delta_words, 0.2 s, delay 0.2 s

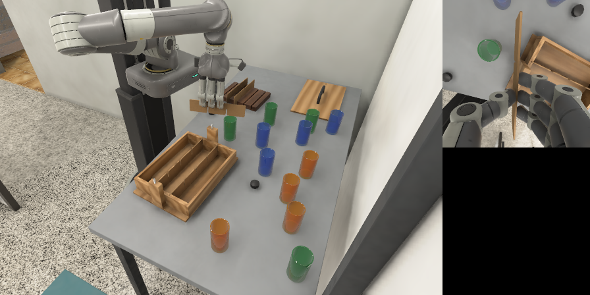R -28 534 858, -5 100 -7, -15 -8 -99, 0, tips 0 -11 175, 30 9 178, 0 9 177, -30 9 178. Base. Camera 741, 0 66 75, 100 0 0

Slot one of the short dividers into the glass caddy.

R left 46 down 46 near 70 cw 16 tipleft 1t500522489i500488495m500490496r500489495 B500500500
